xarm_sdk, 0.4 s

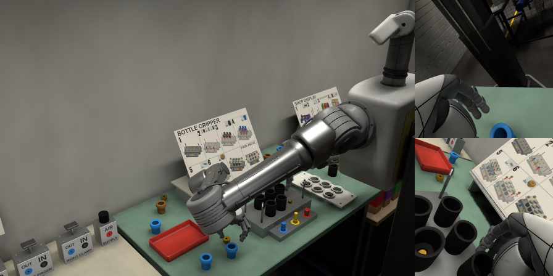R 477 -64 99, 0 0 -100, 83 55 0, 39, tips 14 21 134, 27 76 136, 6 77 136, -11 46 60. L 384 310 91, 0 0 -100, 71 70 0, 54, tips 13 -16 134, 25 -86 136, 7 -86 136, -11 -44 71. Base. Camera -430 1126 1016, 69 -59 -42, -66 -75 -1
right.set_servo_cartesian([476.6, -64.1, 98.6, 179.9, 0.0, 123.4])
right.set_gripper_position(320)
right.move_thumb(13.7, 21.2, 134.1)
right.move_index(26.9, 76.1, 135.8)
right.move_middle(6.4, 76.8, 135.8)
right.move_ring(-10.7, 46.4, 60.0)
left.set_servo_cartesian([383.9, 309.8, 91.2, -179.8, 0.1, 134.5])
left.set_gripper_position(439)
left.move_thumb(12.9, -15.9, 134.3)
left.move_index(25.3, -85.6, 135.7)
left.move_middle(6.5, -85.8, 135.7)
left.move_ring(-11.1, -43.6, 71.2)
base.move(0.0, 0.0, 0.0)

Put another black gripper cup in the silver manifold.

right.set_servo_cartesian([476.4, -63.5, 107.5, 180.0, 0.0, 122.2])
right.set_gripper_position(400)
right.move_thumb(12.7, 14.9, 134.1)
right.move_index(26.5, 83.8, 135.8)
right.move_middle(6.4, 84.2, 135.8)
right.move_ring(-10.7, 45.4, 62.0)
left.set_servo_cartesian([383.6, 309.7, 91.2, -179.9, 0.1, 134.4])
left.set_gripper_position(442)
left.move_thumb(13.2, -15.9, 134.4)
left.move_middle(6.5, -86.5, 135.7)
left.move_ring(-11.1, -43.6, 70.9)
